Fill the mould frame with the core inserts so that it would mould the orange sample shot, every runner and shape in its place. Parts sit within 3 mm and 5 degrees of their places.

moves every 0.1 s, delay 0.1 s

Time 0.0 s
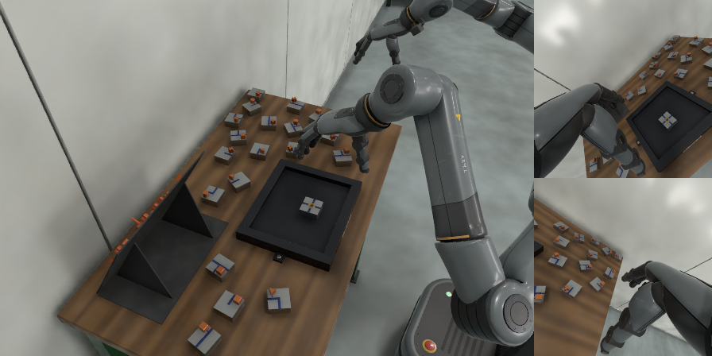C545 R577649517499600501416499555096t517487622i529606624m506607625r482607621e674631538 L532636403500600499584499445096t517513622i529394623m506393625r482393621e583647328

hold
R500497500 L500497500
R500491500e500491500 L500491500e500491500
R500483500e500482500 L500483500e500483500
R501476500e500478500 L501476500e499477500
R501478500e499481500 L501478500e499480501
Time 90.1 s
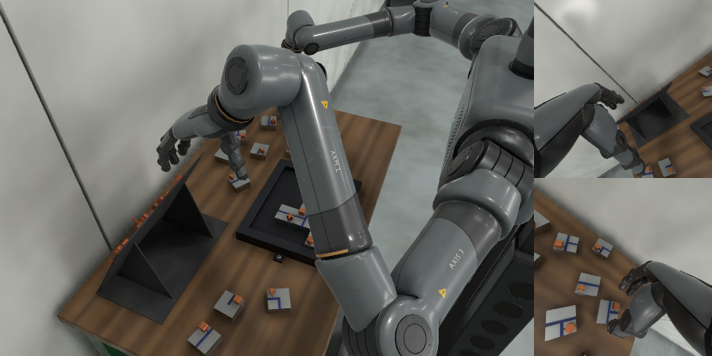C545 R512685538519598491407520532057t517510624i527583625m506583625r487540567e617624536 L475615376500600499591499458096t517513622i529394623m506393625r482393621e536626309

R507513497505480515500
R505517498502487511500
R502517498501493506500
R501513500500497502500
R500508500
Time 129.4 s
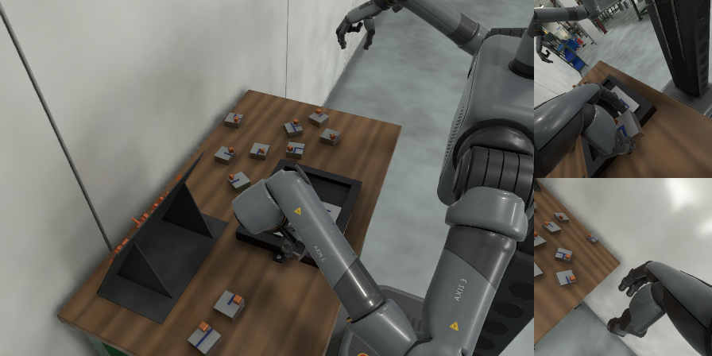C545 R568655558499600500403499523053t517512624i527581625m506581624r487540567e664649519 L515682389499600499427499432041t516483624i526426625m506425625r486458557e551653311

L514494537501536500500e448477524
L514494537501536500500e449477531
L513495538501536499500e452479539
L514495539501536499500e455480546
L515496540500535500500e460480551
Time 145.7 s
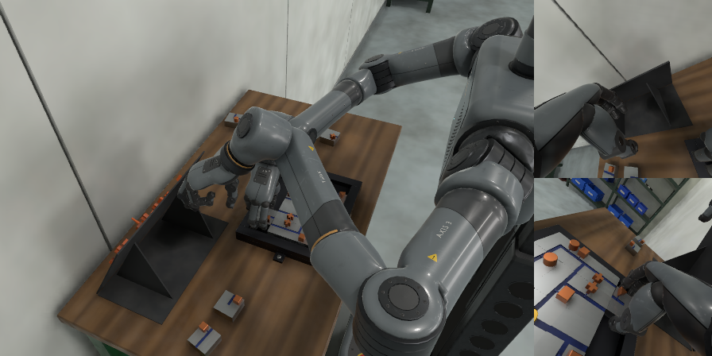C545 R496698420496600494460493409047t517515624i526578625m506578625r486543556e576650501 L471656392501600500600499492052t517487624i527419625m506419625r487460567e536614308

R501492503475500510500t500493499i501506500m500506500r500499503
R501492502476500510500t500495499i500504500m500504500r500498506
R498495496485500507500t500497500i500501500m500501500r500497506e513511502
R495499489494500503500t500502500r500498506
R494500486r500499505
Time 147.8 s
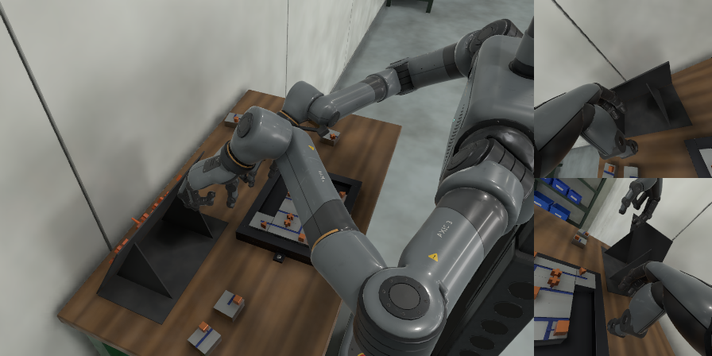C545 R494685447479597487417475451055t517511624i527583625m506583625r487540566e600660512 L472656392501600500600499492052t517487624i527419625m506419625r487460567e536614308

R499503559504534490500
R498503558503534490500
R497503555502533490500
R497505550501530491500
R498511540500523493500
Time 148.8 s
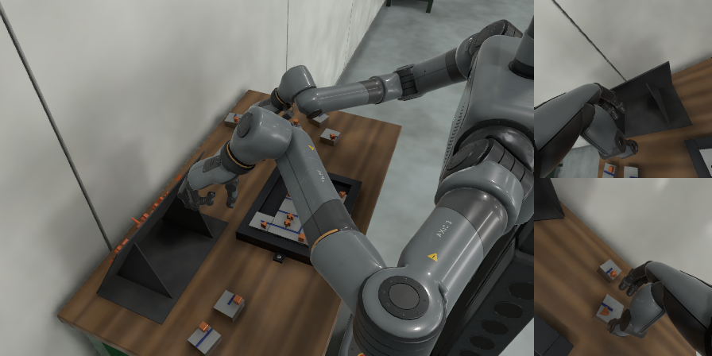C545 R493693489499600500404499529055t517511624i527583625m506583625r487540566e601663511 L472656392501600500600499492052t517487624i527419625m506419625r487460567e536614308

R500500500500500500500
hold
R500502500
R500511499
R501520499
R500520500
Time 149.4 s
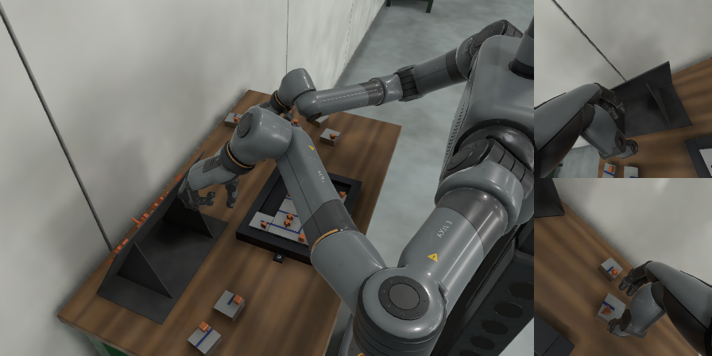C545 R493697488499600501404499529055t517511624i527583625m506583625r487540566e602664510 L472656392501600500600499492052t517487624i527419625m506419625r487460567e536614308

R500514500
R500508500
hold
hold
hold
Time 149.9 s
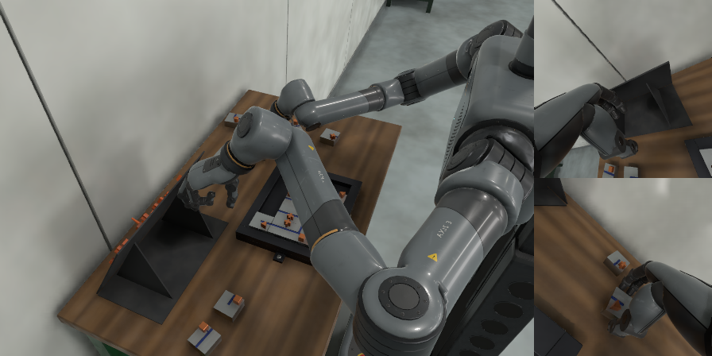C545 R493702488499600501404499529055t517511624i527583625m506583625r487540566e602665509 L472656392501600500600499492052t517487624i527419625m506419625r487460567e536614308

Rt500505500i500495500m500495500
hold
Rt500505500i500495500m500495500
Rt500499500i500495500m500494500
Ri499495500m500495500
Ri499494500m500499500
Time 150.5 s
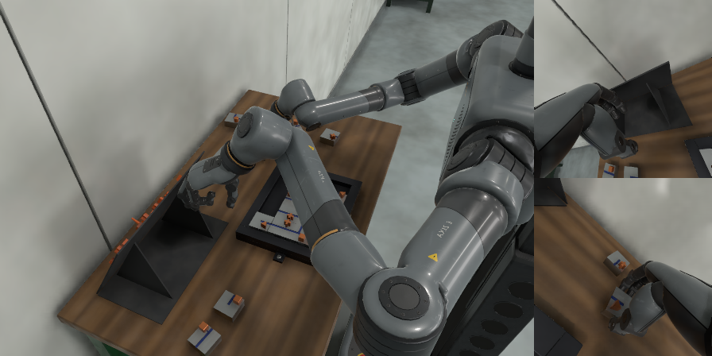C545 R493702488499600501404499529046t517513624i526576625m506576625r487540566e602665509 L472656392501600500600499492052t517487624i527419625m506419625r487460567e536614308

Rt501515498i500494499m500494498r500500499
Rt502532493i499487497m500487495r500500497
R501499500t504543487i499481495m500481493
R501497500t504541487r500500497
R501492499t504542486i498478494m500479493r500500497
R501482497500499500500r500500497
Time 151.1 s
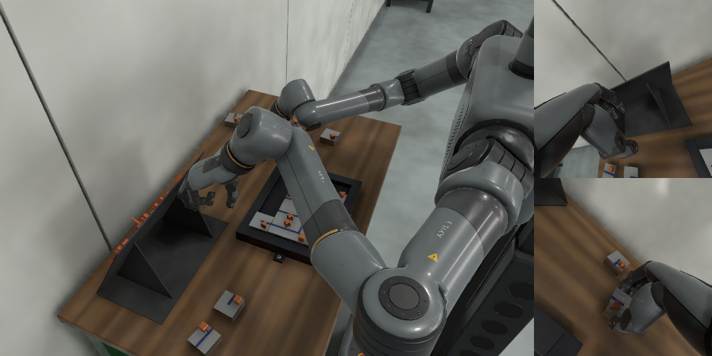C545 R493702488499600501404499529041t517517624i526574625m506574624r487540563e602665509 L471656392501600500600499492052t517487624i527419625m506419625r487460567e536614308

R502471491500494500500r500500497
R504461483500486500500
R505463470500477500500r500501497
R506475459500469500500
R507488452500464500500e491489506
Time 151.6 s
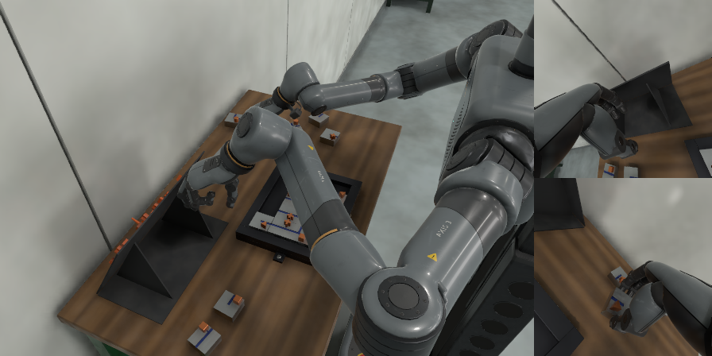C545 R495688481499600501400499509041t516517624i526574625m506574625r487540559e600661512 L472656392501600499600499492052t517487624i527419625m506419625r487460567e536614308

R508494448500462500500r500501499e488489504
R508497448499462500500
R508497448499461500500
R508498449499462500500
R507499448499462500500
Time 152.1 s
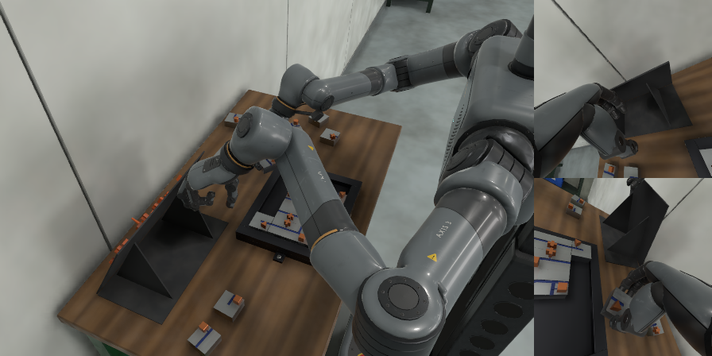C545 R499685451499600500422499438041t516517624i526574625m506574625r487542557e591655512 L472656392501600499600499492052t517487624i527419625m506419625r487460567e536614308

R506500455500467500500
R505501465500475500500
R504504478499484499500t506542485r500501499
R503505488499492500500
R502504496500497500500
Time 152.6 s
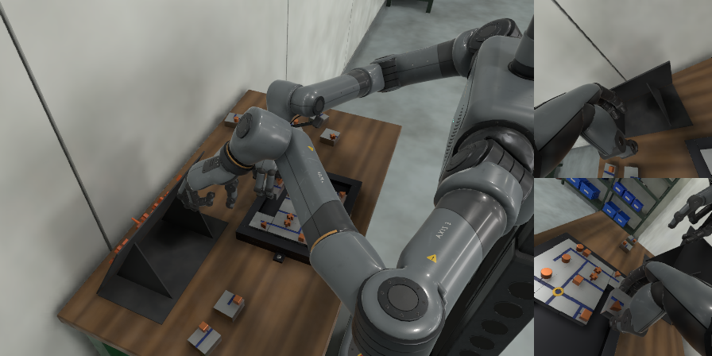C545 R501687433500600499458499409041t516517624i526574625m506574625r486542556e582653505 L471656392501600500600499492052t517487624i527419625m506419625r487460567e536614308

R501502499
hold
hold
hold
R501499500
R501501500500501500500
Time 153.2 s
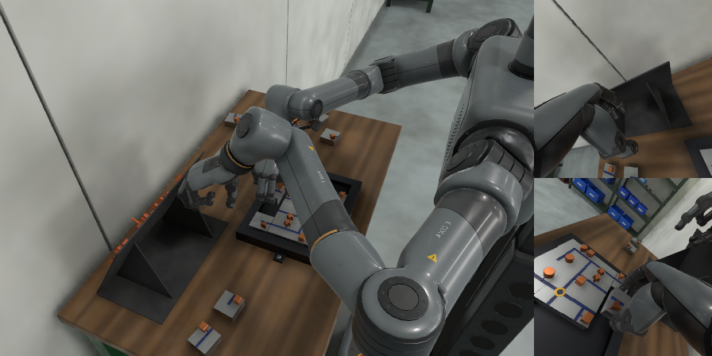C545 R501688432500600500460499409041t516517624i526574625m506574625r486543556e582653505 L471656392501600500600499492052t517487624i527419625m506419625r487460567e536614308

R501503500
R500504500
R500504500
R500504500
R500504500
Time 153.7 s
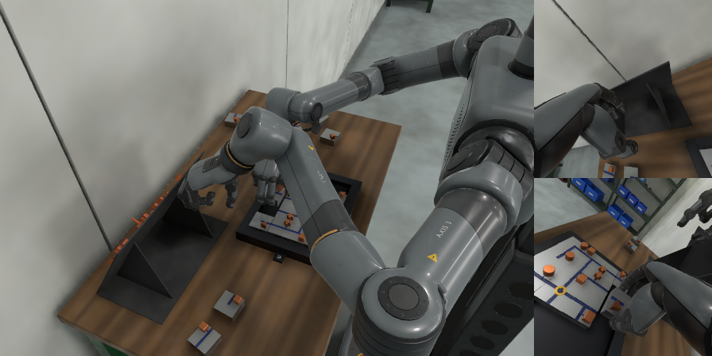C545 R501690432500600500459500409041t516517624i526574625m506574625r486543556e582654505 L471656392501600500600499492052t517487624i527419625m506419625r487460567e536614308

R500504500t507541486
R501504499
R501504499
R502504500
R502504500
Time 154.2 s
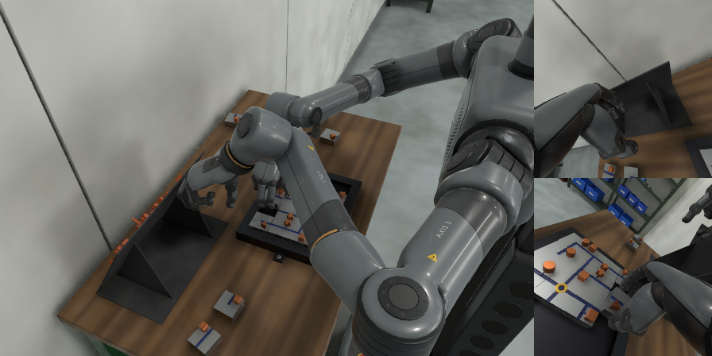C545 R501693432500600499459499409041t519517624i526574625m506574625r486543556e583655504 L471656392501600500600499492052t517487624i527419625m506419625r487460567e536614308

R502504500
R501504499
R501504499
R501503499t504542485m500480493
R502503499
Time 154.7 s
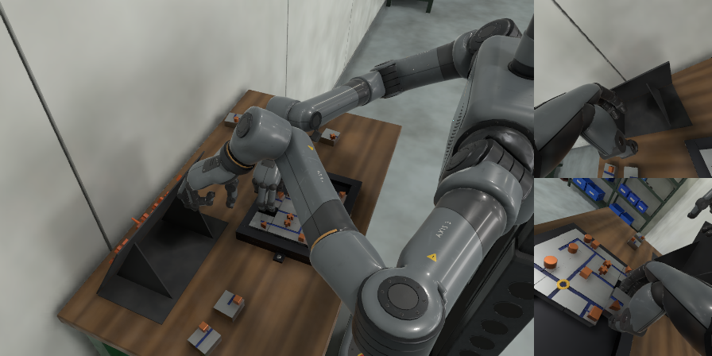C545 R501696432500600500459500409041t518517624i526574625m506574625r486543556e583656504 L471656392501600500600499492052t517487624i527419625m506419625r487460567e536614308

R502504499
hold
R501500500
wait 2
R501500500t503528493i499486497m500486496
Rt501507499i500497499m500497499
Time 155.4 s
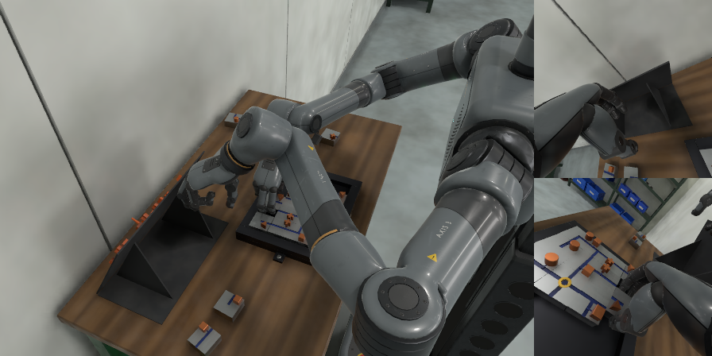C545 R502698432499600499459499409041t517517624i526574625m506574625r486543556e584656504 L471656392501600500600499492052t517487624i527419625m506419625r487460567e536614308

Rt500499500i500501500m500501500
R501499500498500501500t500499500i500501500m500501500
R501497501489500505500t500499500i500502500m500502500
R501494503480500509500t500499500i500502500m500503500
R501493504476500511500t501495500i501506500m500506500r500499503
R500493502477500510500t501496500r500498506
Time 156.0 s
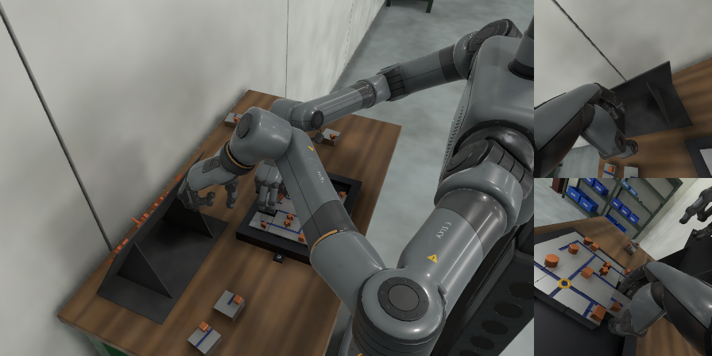C545 R502696432491597480460478411049t516512624i526577625m506578625r486543556e593662506 L472656392501600500600499492052t517487624i527419625m506419625r487460567e536614308

R497496495486501507500t501498500i500503500m500503500r500497507
R493499487494501503500t500502500r500499506
R492500484t500504500r500500505
R494500487t499505500
R498500493t500505500
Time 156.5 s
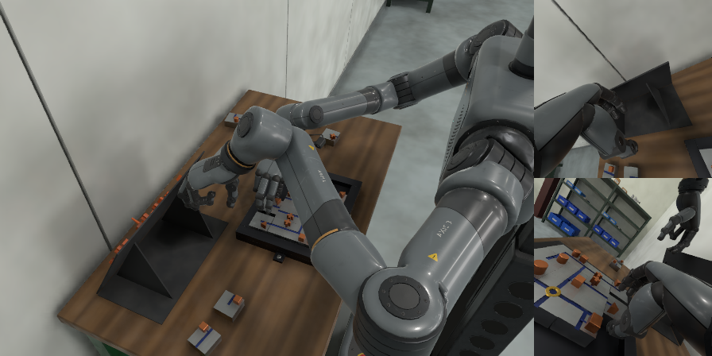C545 R499695427483591463462459417056t517510624i527581625m506581625r487540565e594665503 L471656392501600500600499492052t517487624i527419625m506419625r487460567e536614308

hold
Rt500506500
Rt500506500
R500499499t500504500i500502500m500502500
R501490501500501500500
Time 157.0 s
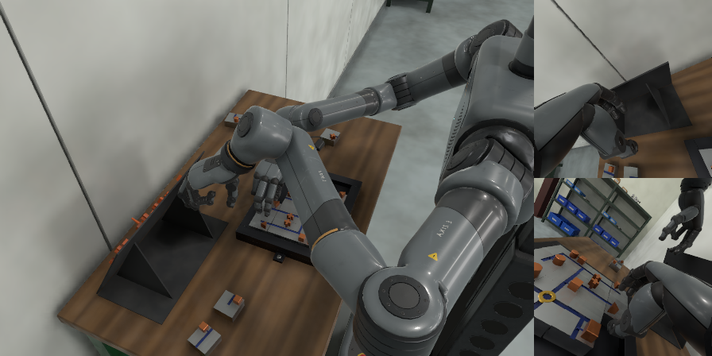C545 R499695427483591463462459417055t517510624i527581625m506581625r487540566e594665503 L472656392501600499600499492052t517487624i527419625m506419625r487460567e536614308

R502481505501503500500
R506476516503509499500
R510477528504517497500t500499500
R515485539506525495500t500498500
R518495548507531494500t500497500
